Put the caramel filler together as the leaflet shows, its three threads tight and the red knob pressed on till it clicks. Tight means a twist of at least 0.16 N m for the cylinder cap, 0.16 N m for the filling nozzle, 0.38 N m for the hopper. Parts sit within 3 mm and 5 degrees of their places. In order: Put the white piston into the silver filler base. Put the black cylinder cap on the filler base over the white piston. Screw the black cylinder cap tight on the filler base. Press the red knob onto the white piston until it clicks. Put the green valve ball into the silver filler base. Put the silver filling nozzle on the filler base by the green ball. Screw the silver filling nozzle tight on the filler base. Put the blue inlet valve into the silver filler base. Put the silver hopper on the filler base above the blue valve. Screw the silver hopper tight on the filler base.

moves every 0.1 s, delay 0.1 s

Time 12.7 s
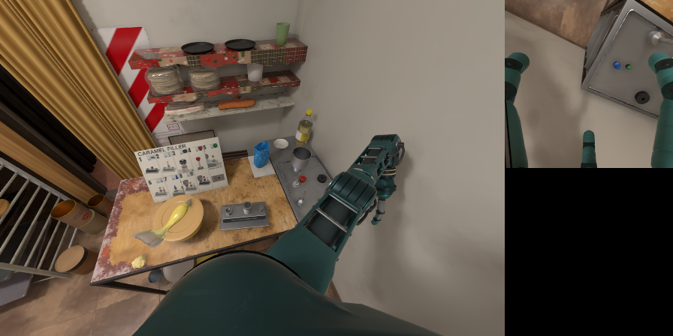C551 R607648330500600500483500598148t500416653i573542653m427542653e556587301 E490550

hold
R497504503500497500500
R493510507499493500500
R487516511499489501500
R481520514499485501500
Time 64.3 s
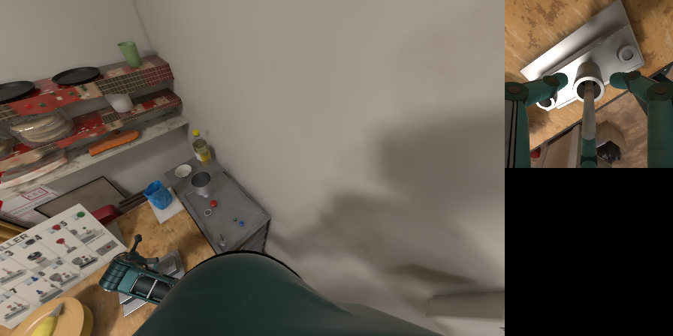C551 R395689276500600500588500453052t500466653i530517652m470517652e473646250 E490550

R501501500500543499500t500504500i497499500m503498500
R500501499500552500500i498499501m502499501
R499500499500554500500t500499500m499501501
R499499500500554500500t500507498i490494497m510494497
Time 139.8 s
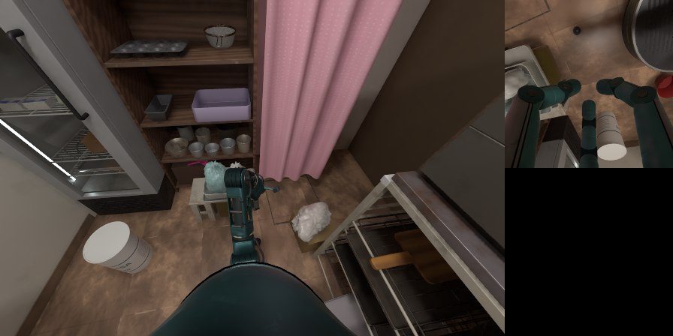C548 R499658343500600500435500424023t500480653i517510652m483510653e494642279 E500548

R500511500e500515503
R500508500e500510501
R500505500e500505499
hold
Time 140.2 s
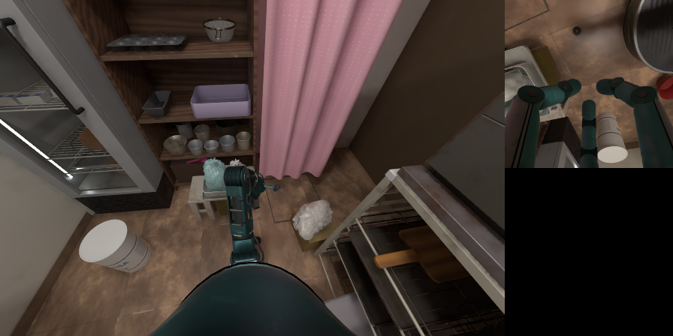C548 R499656343500600500435500424023t500480653i517510652m483510653e494642280 E500548

hold
hold
R500502500
R501504500e500504500
R501507500e500508500
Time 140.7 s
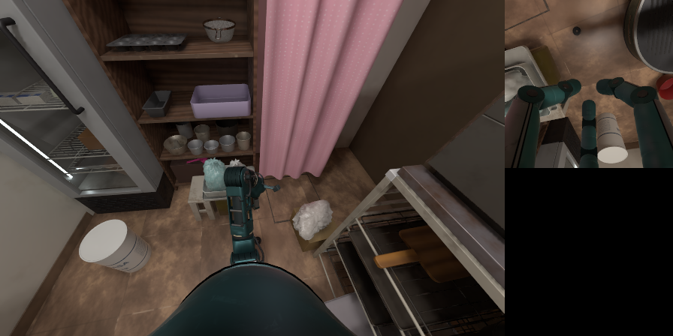C548 R500657343500600500435500424023t500480653i517510652m483510653e494642280 E500548

R500510500e500511500
R500514500e500514500
R500517500e500517500
R500519500e500519500
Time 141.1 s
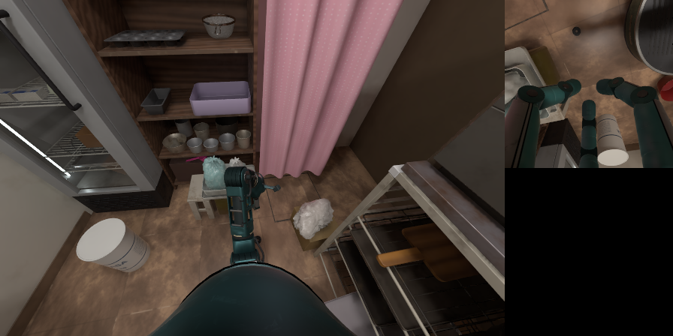C548 R500657343500600500435500424023t500480653i517510652m483510653e495641280 E500548

R500522500e500521499
R500525500e500522497
R500525500e500521497
R500521500e500520499
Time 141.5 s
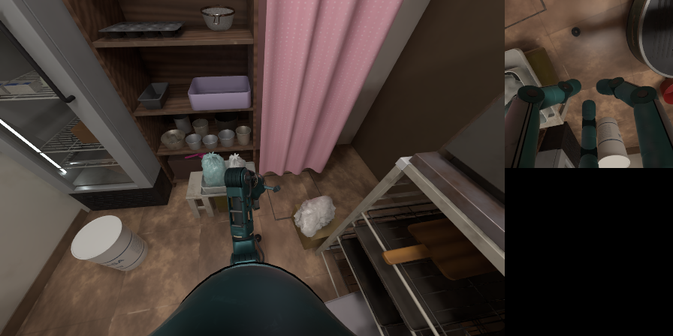C548 R500659343500600500435500424023t500480653i517510652m483510653e495641279 E500548

R500520500e500520500
R500520500e500520500
R500520500e500520500
R500520500e500520500
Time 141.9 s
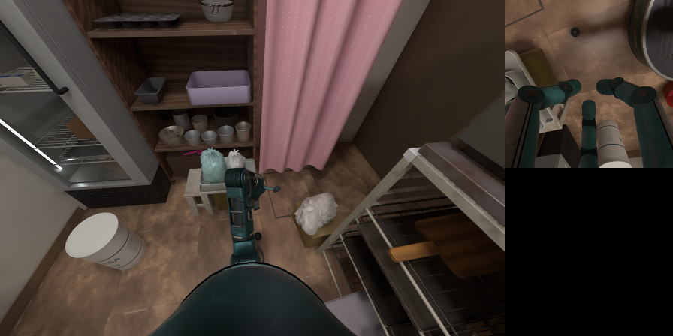C548 R500659343500600500435500424023t500480653i517510652m483510653e495643279 E500548

R500519500e500520500
R500520500e500520500
R500520500e500520500
R500520500e500520500
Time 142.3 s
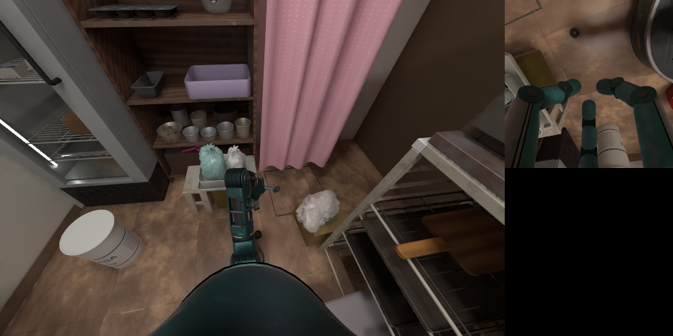C548 R500659343500600500435500424023t500480653i517510652m483510653e495643279 E500548

R500519500e500520501
R500520500e500521500
R500520500e500521500
R500522500e500521499
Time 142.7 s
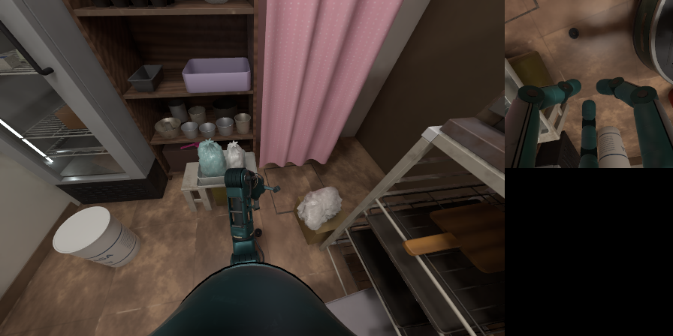C548 R500658343500600500435500424023t500480653i517510652m483510653e495643279 E500548

R500521500e500521499
R500520500e500520500
R500519500e500520500
R500519500e500520500
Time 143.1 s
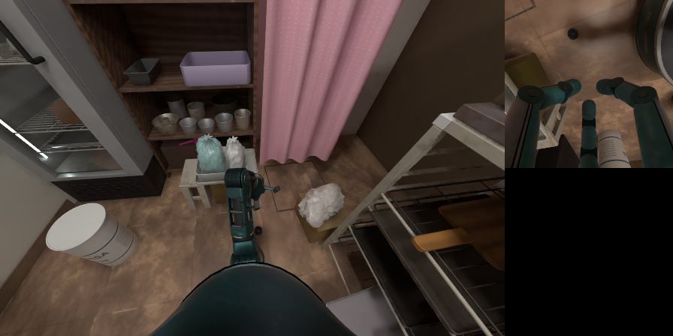C548 R500659343500600500435500424023t500480653i517510652m483510653e495643279 E500548

R500519500e500520500
R500519500e500520500
R500521500e500521499
R500521500e500521500
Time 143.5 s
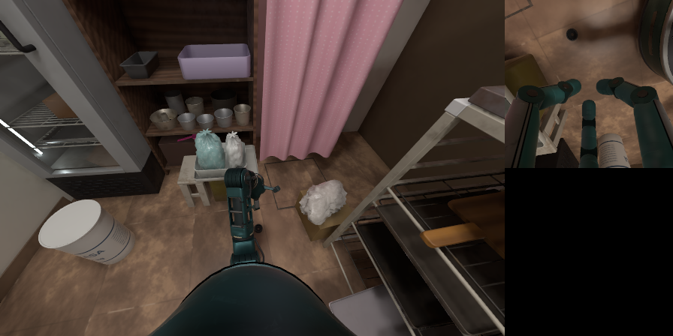C548 R500658343500600500435500424023t500480653i517510652m483510653e495643279 E500548

R500521500e500521500
R500520500e500521500
R500520500e500521500
R500521500e500521500
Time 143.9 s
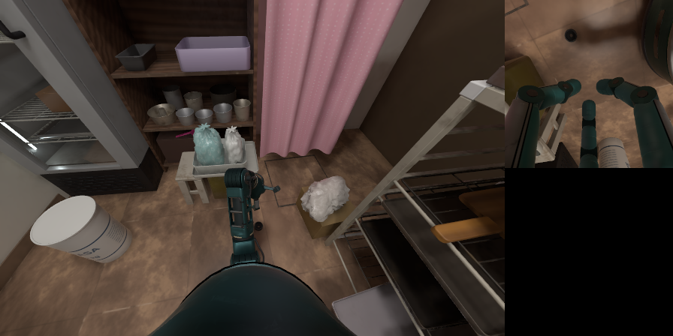C548 R500658343500600500435500424023t500480653i517510652m483510653e495642279 E500548

R500521500e500521500
R500522500e500521499
R500521500e500520500
R500519500e500520500
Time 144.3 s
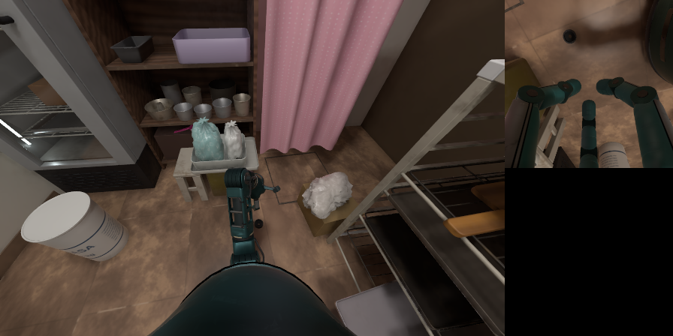C548 R500659343500600500435500424023t500480653i517510652m483510653e495641279 E500548

R500519500e500520500
R500520500e500520500
R500520500e500520500
R500520500e500520500
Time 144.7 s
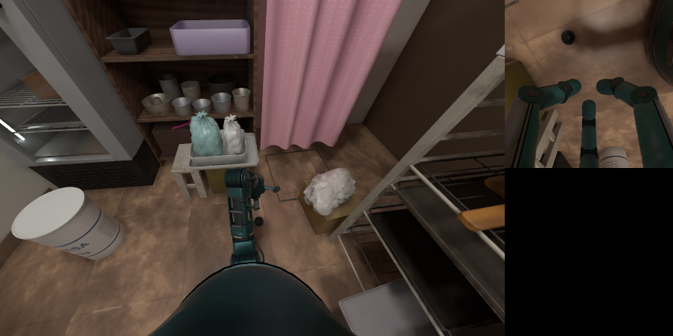C548 R500659343500600500435500424023t500480653i517510652m483510653e495643279 E500548

R500520500e500520500
R500519500e500520500
R500517500e500519502
R500513500e499518504
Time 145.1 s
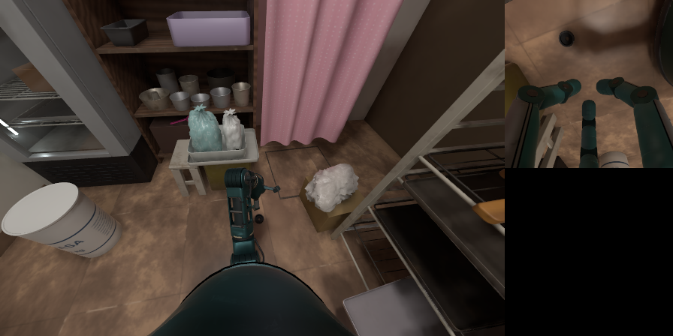C548 R500658343500600500435500424023t500480653i517510652m483510653e495642279 E500548

R500510500e500513503
R500507500e500508500
R500504500e500503499
hold
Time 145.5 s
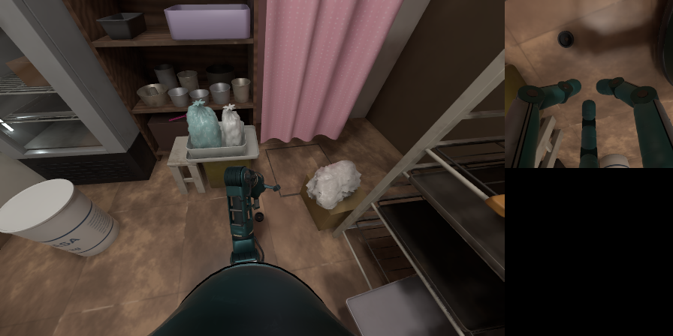C548 R500657343500600500435500424023t500480653i517510652m483510653e494642280 E500548

hold
R500502500
R501512501501499499500
R503524503503498498500
R504536507504498497500
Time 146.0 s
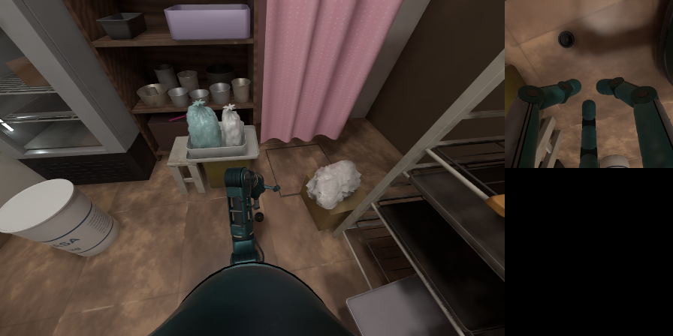C548 R500660344501600501436502423023t500480653i517510652m483510653e495644277 E500548

R505544511505497496500
R504546513506497496500
R504546513506497496500
R505547512506496496500
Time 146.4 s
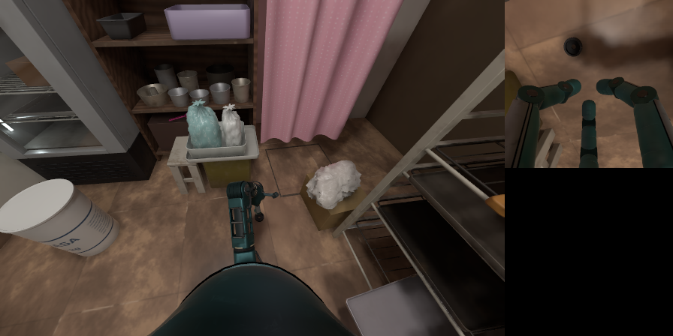C548 R502679349507599508439510421023t500480653i517510652m483510653e496647268 E500548

R507547512507496496500t500501500
R506547511507497496500
R504546510507497497500
R503545507505498497500
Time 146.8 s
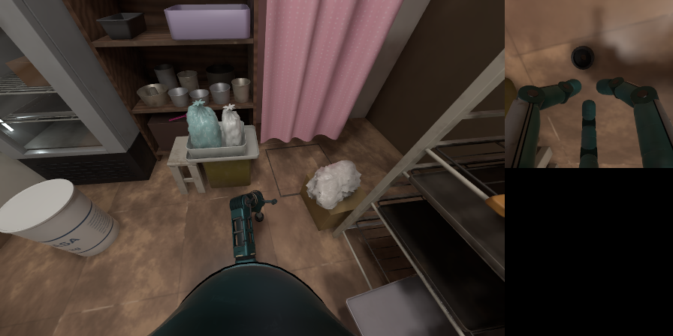C548 R505699354512598517445521419022t500481653i517510652m483510653e496648264 E500548

R503542504504498498500
R500534502
R499526501
R499514501
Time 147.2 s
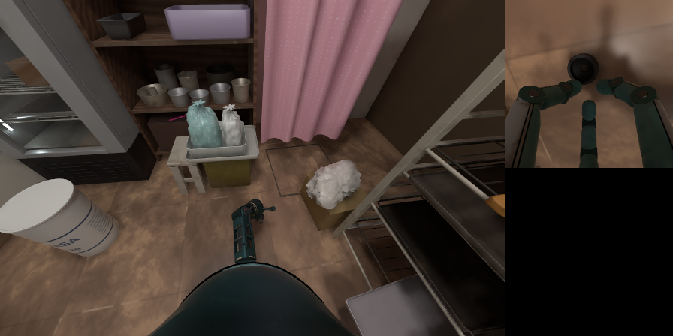C548 R505716356514597521447525419022t500481653i517510652m483510653e496647266 E500548

hold
R500500500
hold
hold
hold
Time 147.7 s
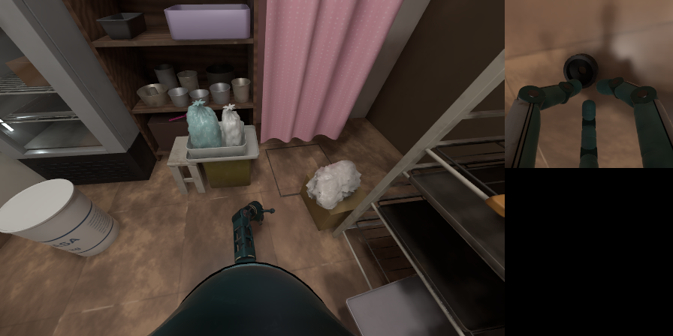C548 R505719356514597521447525419022t500481653i517510652m483510653e496647267 E500548

hold
R501500501
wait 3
R500507499
R501514498
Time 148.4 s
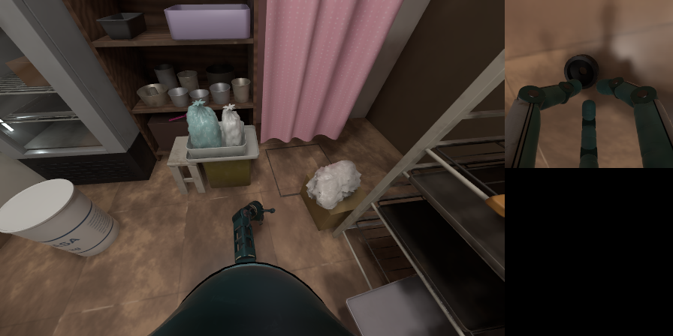C548 R506719356514597522447526419022t500481653i517510652m483510653e496647267 E500548

R501516498
R500510499
hold
hold
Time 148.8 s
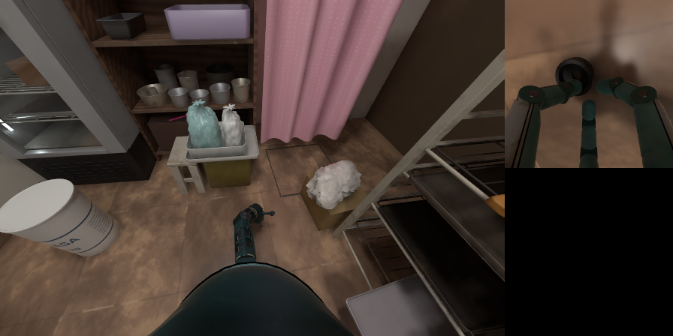C548 R506724355514597521447525419022t500481653i517510652m483510653e496647268 E500548

hold
hold
R500500502501505499500
R499501503501510499500
R498502503500513500500
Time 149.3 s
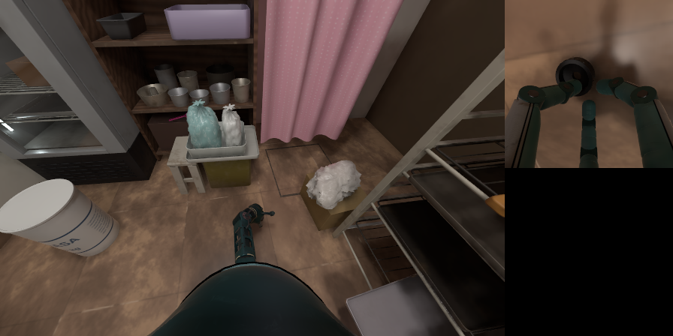C548 R506724356516596521441527423022t500481653i517510652m483510653e495646271 E500548

R498504503500513500500
R499509503500509499500
R499514502500504500500
R500510501
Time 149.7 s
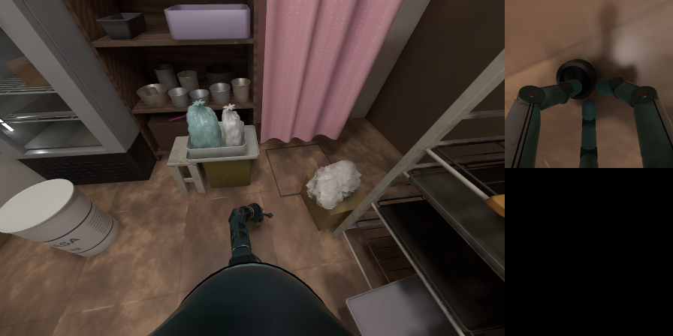C548 R505727357519596519432527432022t500481653i517510652m483510653e493642279 E500548

R500503501500500500500
hold
Rt500503500i498499500m503498500
Rt500505500i496498500m505497500
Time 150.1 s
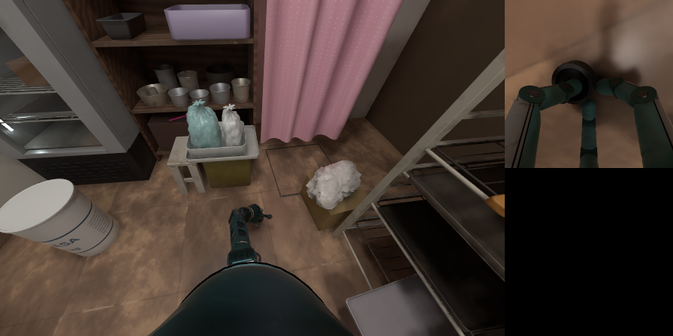C548 R505729357519596519431527432022t500481653i517510652m483510653e492642280 E500548

Rt500505500
Rt500505500i496497500m505497500
Rt500505500i496497500m505497500
Rt500505500i496497500m505497500
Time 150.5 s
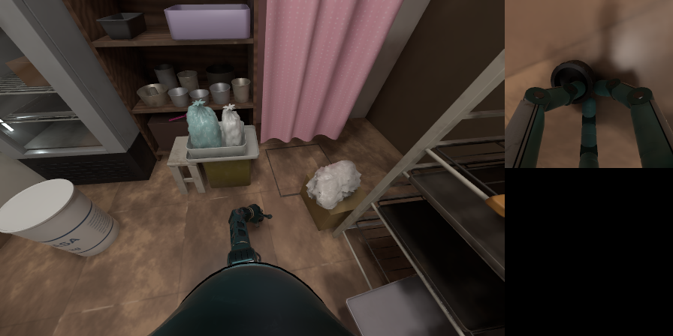C548 R505729357519596519432527432011t500487653i513507653m488507653e492642280 E500548

Rt500505500i495497500m505497500
Rt500503498i496498498m505497497
Rt500509495i489493493m512493492
Rt500515491i482490487m519489486
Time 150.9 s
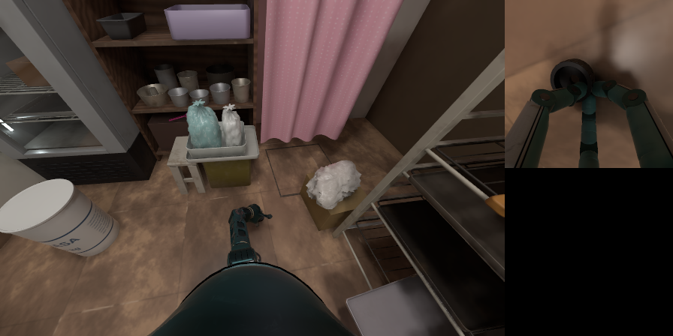C548 R505729357519596519432527432004t500489653i509505652m492505653e492642280 E500548

Rt500517490i482490487m519489486
R500500500i484491489m518490487
Ri485491490m517490488
Ri486491490m516490488
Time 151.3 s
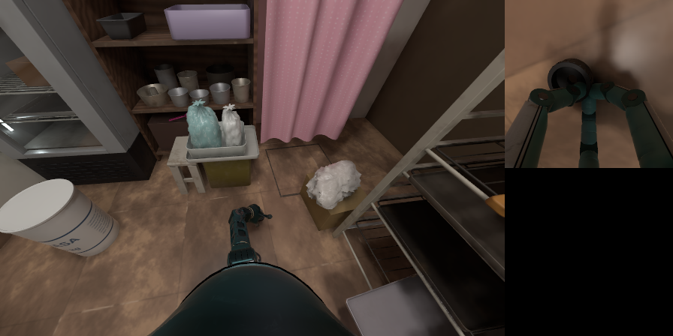C548 R505729357519596519432527432001t500489653i507504651m493504651e492642280 E500548

hold
R500499500i486491490m516489488
R500490500i486490490m516489488
R499479500i486490490m516489488
R499472500i486490490m516489488
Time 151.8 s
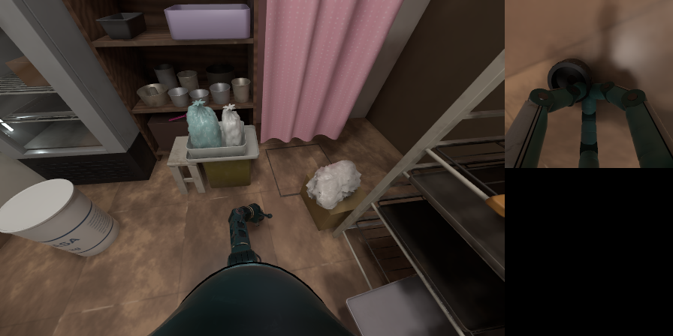C548 R505724357519596519431527432001t500489653i507504651m493504651e493644276 E500548

R500469500i487490491m515489489
R500471500i487490491m515488489
R500477500i487490491m515488489
R500488500i487490491m515488489
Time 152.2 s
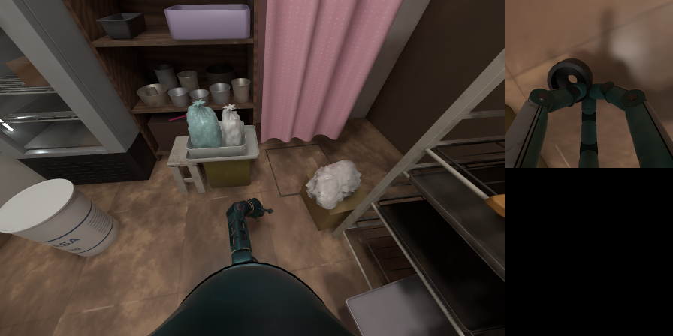C548 R505712357519596519432527432001t500489653i507504651m493504651e494646271 E500548

R500496500i487490491m515488489
Ri488489491m514488489
Ri488489491m514487489
R500498500i488489491m514487489
R499487496499500501500t500518490i488489491m514487489
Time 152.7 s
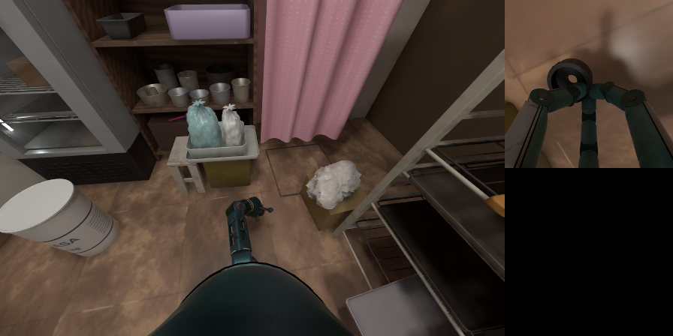C548 R505711357519596519432527432001t500489653i507504651m493504652e494646271 E500548

R498474492497499503500t500518489i488489491m514487489
R497461490496498504500i488489491m513487489
R496452490495498504500i489489491m513486489
R495449489495498504500i489488491m513486489
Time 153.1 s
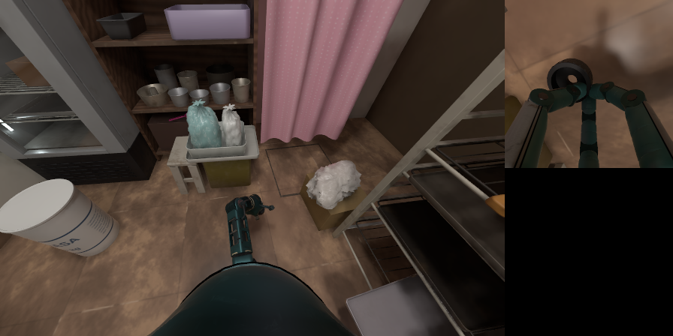C548 R504698354514598515432521430001t500489652i507504651m493504651e495647267 E500548

R495449488495498504500i489488491m513486489
R497450487494498505500i489488491m513486489
R499450488494498505500i490488491m513486489
R498448489494498504500i490488491m512486489
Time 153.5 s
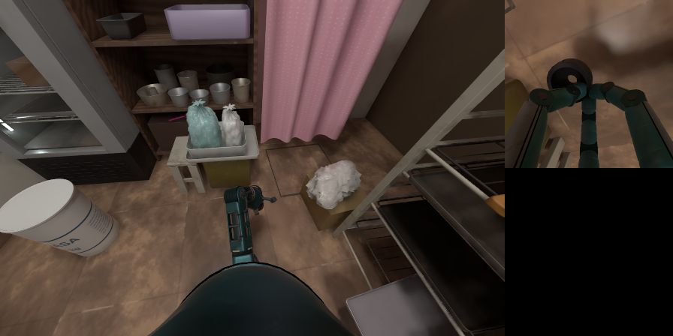C548 R502676348507599509433511427001t500489652i507504651m494504651e495646271 E500548

R496449489494498504500i490488491m512486489
R496458491495498504500i490488492m512486490
R497470493496499503500t500519489i491488492m512486490
R499484496i491488492m512486490
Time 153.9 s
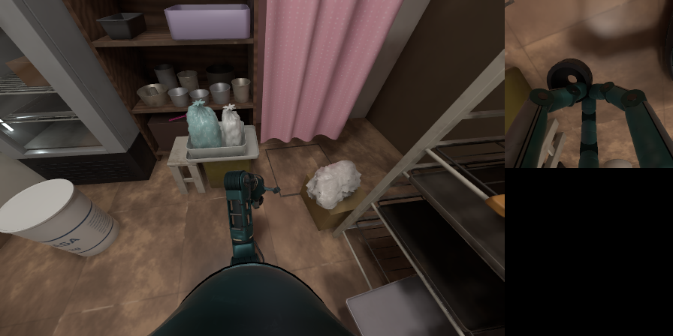C548 R500655343501600501435502424001t500489652i507504651m494504651e494642280 E500548

Ri491488492m511486490
R500499501499500500500i491488492m511486490
Ri491488493m511486490
Ri492488492m511486490
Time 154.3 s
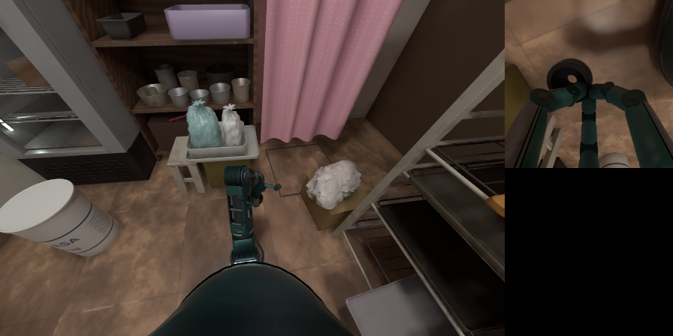C548 R500654343500600500435500424001t500489652i507504651m494504651e494641282 E500548

R500499500i492488492m511486490
R500496500t500519488i492488492m511485490e500496500
R500492500i492488493m510485490e500492499
R500488500i492488493m510485490e500488499
